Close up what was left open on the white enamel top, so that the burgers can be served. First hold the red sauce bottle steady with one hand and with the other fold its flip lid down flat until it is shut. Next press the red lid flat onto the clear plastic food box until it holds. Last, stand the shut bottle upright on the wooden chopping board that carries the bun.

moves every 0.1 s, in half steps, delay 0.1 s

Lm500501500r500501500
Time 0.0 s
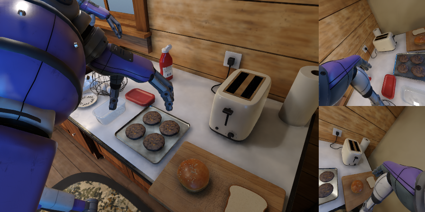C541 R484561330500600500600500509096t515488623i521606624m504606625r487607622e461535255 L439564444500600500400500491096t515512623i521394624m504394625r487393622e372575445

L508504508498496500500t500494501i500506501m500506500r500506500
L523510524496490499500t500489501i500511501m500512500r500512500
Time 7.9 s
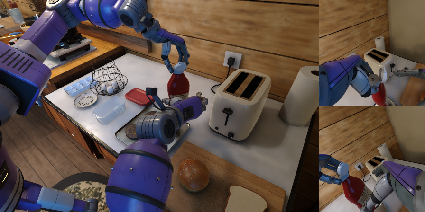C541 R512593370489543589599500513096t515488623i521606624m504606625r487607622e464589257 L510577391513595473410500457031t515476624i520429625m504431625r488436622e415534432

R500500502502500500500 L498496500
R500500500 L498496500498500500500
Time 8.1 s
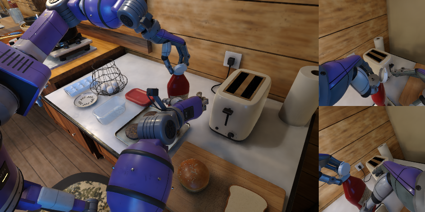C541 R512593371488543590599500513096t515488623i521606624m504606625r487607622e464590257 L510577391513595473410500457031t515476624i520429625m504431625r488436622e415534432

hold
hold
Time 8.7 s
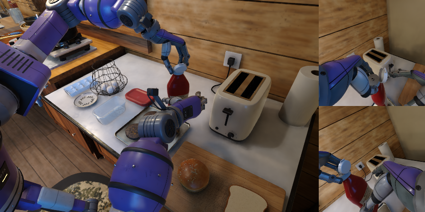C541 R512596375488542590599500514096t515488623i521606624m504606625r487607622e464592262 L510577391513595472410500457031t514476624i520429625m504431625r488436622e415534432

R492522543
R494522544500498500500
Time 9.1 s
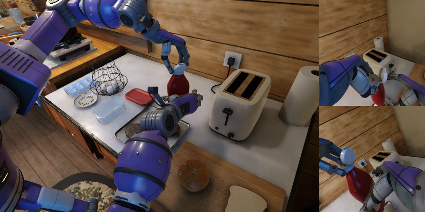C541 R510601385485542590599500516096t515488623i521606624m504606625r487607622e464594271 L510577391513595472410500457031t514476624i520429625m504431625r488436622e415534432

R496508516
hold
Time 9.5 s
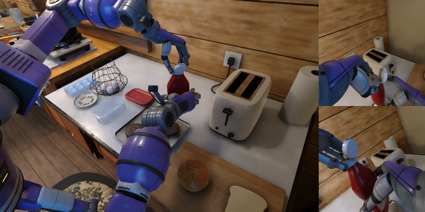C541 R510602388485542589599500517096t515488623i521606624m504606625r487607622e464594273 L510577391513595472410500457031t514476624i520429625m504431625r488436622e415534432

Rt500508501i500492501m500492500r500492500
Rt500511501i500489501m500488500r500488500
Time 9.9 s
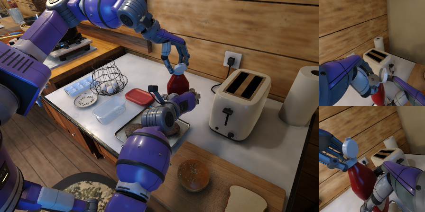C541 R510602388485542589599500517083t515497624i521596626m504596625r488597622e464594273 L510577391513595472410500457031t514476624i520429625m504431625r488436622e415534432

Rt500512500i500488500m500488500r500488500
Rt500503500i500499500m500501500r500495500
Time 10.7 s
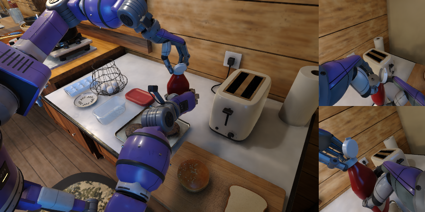C541 R510602388485542589599500517069t515506625i521590625m504590625r487586622e464594273 L510577391513595472410500457031t514476624i520429625m504431625r488436622e415534432

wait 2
L500498500t504469490i501522494m500510497
Lt501489498i501508499m500504499
L498496498t500501500i499500500m500499500r500499500
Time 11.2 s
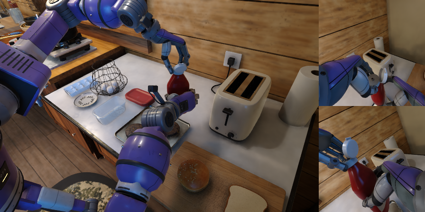C541 R510602388485542589599500517069t515506625i521590625m503590625r487586622e464594273 L510577391513595472410500457031t514476624i521429625m503431625r488436622e415534432

L498490498t500501500i499499500r500498500
L499472496t500501500i499498500m500498500r500497500
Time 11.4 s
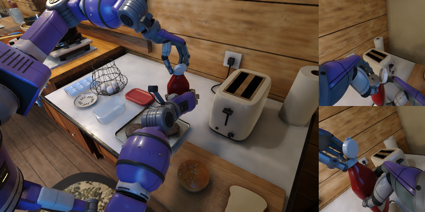C541 R510603388485542589599500517069t515506625i521590625m503590625r487586622e464594273 L510577391513595472410500457034t514478624i520427626m503430625r488436622e415534432

L500454490t502491499i501505499m501501500r500499500
L502440480t503475494i501514497m501506499
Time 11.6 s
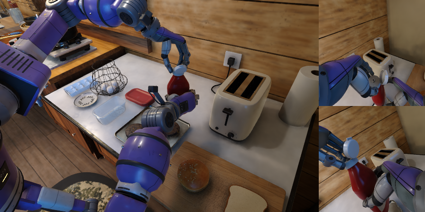C541 R510603388485543589599500516069t514506625i520590625m503590625r487586622e464594273 L510573390513595472410500457035t514478624i520427626m503429625r488434622e415531430

L504438472496500499500t505463487i500522494m501511497
L506454456485500493500t500505502i500499501m500501501r500502500
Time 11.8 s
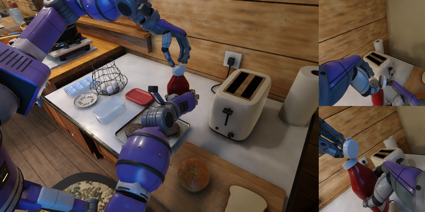C541 R510603388485542589599500517069t514506625i520590625m503590625r487586622e464594273 L510566388513595471410500457013t516463621i521436624m504433624r488434622e416528428

L505472440476500487500t498512505i500497502m500502501r500505500
L508486426474500486500t498513507i501498503m500501502r500505500
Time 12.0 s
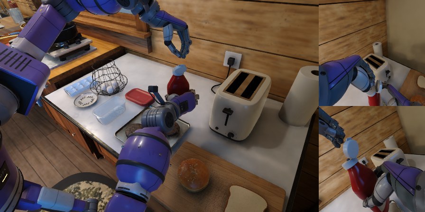C541 R510603388485542589599500517069t514506625i520590625m503590625r487586622e464594273 L511561382517592465410500457007t516459621i520438624m504435624r488435622e416528428

L510496418474500488500t499501502m500504501r500505500e518504492
L508522430479500491500t500497500i500504500m500505500r500504500
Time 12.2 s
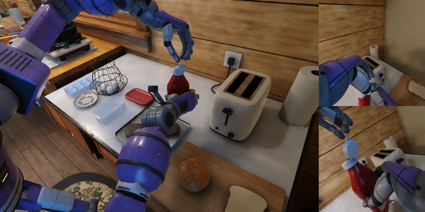C541 R510603388485542589599500517069t514506625i520590625m503590625r487586622e464594273 L512560373521587456410500457015t515467625i521437626m504437625r488439622e418528426

L504544454487500493500i500505500m500505500
L503546476t502483494i499510497m500504498
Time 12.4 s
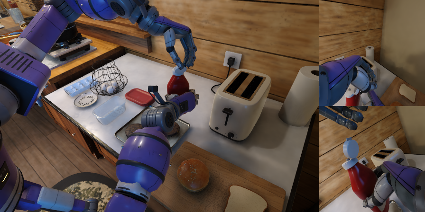C541 R510603388485542589599500517069t514506625i520590625m503590625r487586622e464594273 L513563366524584450410500457010t515465624i521440626m504440626r488441622e420529426

L499538494t500499500i500502500m500502500
L498524500498500500500t501493498i500505498m500503499
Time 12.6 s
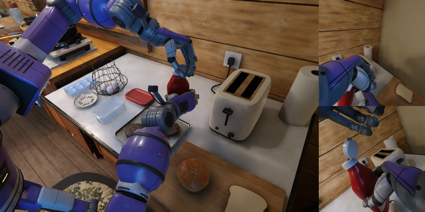C541 R510603388485542589599500517069t514506625i520590625m503590625r487586622e464594273 L513567364525583449410500457004t515462623i521444625m504442625r488442622e420530426

L498512502t499507502i501497501m500500501
L500504502i500498501
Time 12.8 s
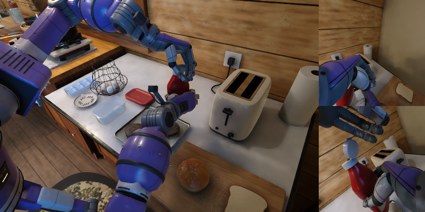C541 R510603388485542589599500517069t514506625i520590625m503590625r487586622e464594273 L513570364525582448410500457000t516458623i521446624m504443625r488442622e420531427

Li500497501
Rt505548488m501485498 Lt500502501
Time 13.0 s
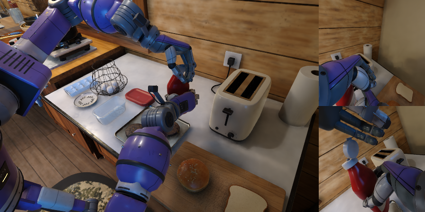C541 R510603388485542589599500517069t514506625i520590625m503590625r487586622e464594273 L513570364525582448410500457005t515463624i521443625m504443625r488442622e420531427

hold
L498498502
L495494515
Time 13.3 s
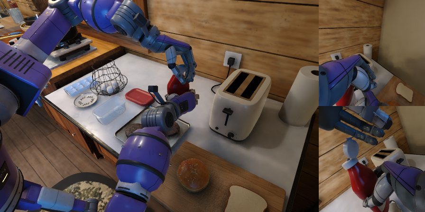C541 R510603388485542589599500517069t514506625i520590625m503590625r487586622e464594273 L513570364525582448410500457006t515464624i521443625m504443625r488442622e420531427

L491488529
L493484533500502500500
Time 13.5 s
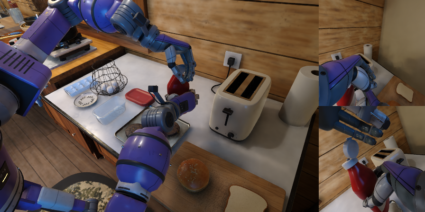C541 R510603388485542589599500517069t514506625i520590625m503590625r487586622e464594273 L513570366525582448410500457006t515464624i521443625m504443625r488442622e419531428

L493484533
L492486535
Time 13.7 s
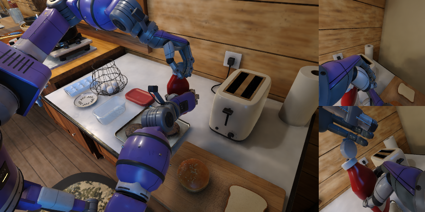C541 R510603388485542589599500517069t514506625i520590625m503590625r487586622e464594273 L512567370524582448409500458006t515464624i521443625m504443625r488442622e416532430

L492488535
L494490536
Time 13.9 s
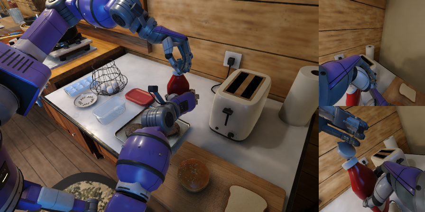C541 R510603388485542589599500517069t514506625i520590625m503590625r487586622e464594273 L511566374524582448409500458006t515464624i521443625m504443625r488442622e414533432

L494492538
L494498536
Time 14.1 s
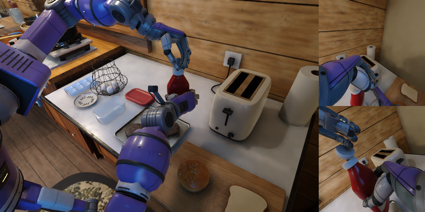C541 R510603388485542589599500517069t514506625i520590625m503590625r487586622e464594273 L511565378524582448409500458006t515464624i521443625m504443625r488442622e412534433

L495504534
L497510522
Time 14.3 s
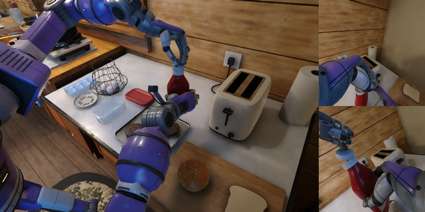C541 R510603388485542589599500517069t514506625i520590625m503590625r487586622e464594273 L510565381524582448409500458006t515464624i521443625m504443625r488442622e411535434

L497514512
L499516504
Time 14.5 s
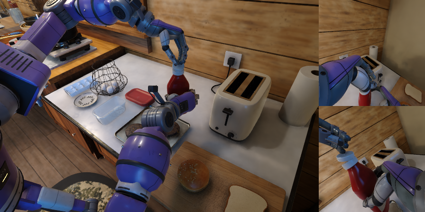C541 R510603388485542589599500517069t514506625i520590625m503590625r487586622e464594273 L510566385524582448409500458006t515464624i521443625m504443625r488442622e410537436

L500514502
L498510500
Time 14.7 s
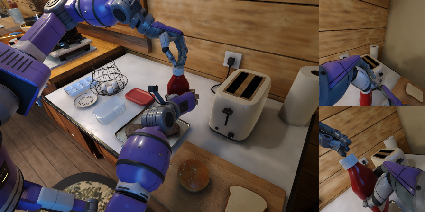C541 R510603388485542589599500517069t514506625i520590625m503590625r487586622e464594273 L510568385524582448409500458006t515464624i521443625m504443625r488443621e409538436

L498502500
Rt507548488 L498482500
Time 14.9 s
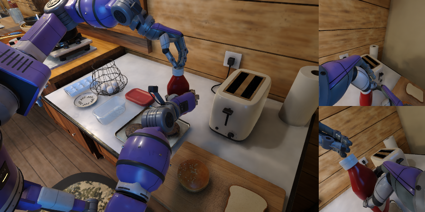C541 R510603388485543589599500517069t513506624i520590625m503590625r487587622e464594273 L510569385524582448409500458006t515464624i521443625m504443625r488443621e409538436

L500464500e503494497
L500456498
